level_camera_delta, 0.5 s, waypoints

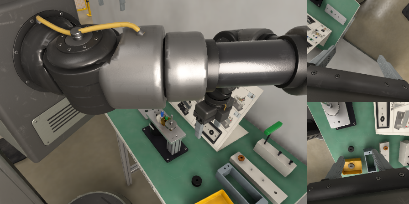R 174 518 433, 0 100 0, 84 0 54, 72. L -178 298 927, 0 100 0, -83 0 55, 110. Base. Camera 1554, 0 68 73, 100 0 0

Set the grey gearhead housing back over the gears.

R605524408500500500500 L500500500
